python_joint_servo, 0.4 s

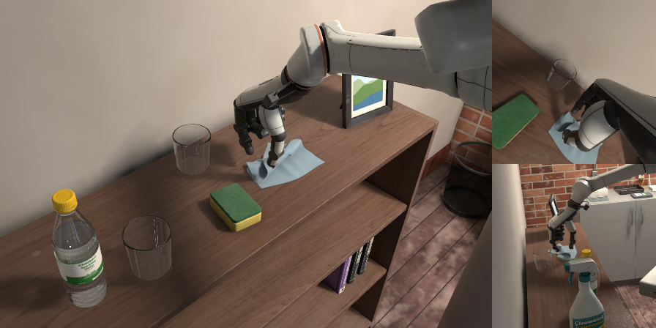R joints -35 1 107 -5 48 -28, 492 349 1008, -5 -7 -100, 70 71 -9, 26, tips 21 33 177, 21 98 178, 9 61 106, -14 57 94, -30 55 85. Torso joints 423. Camera -340 378 1631, 79 0 -62, 3 -100 3
arm.servo_j([-0.609, 0.016, 1.861, -0.080, 0.832, -0.490])
arm.gripper.move(0.026)
arm.move_thumb(0.021, 0.033, 0.177)
arm.move_index(0.021, 0.098, 0.178)
arm.move_middle(0.009, 0.061, 0.106)
arm.move_ring(-0.014, 0.057, 0.094)
arm.move_little(-0.030, 0.055, 0.085)
torso.move(0.423)

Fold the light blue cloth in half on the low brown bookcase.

arm.servo_j([-0.554, 0.151, 1.653, -0.042, 1.097, -0.939])
arm.gripper.move(0.019)
arm.move_thumb(0.021, 0.036, 0.177)
arm.move_index(0.022, 0.095, 0.178)
arm.move_middle(0.008, 0.061, 0.106)
arm.move_ring(-0.014, 0.056, 0.094)
arm.move_little(-0.030, 0.055, 0.084)
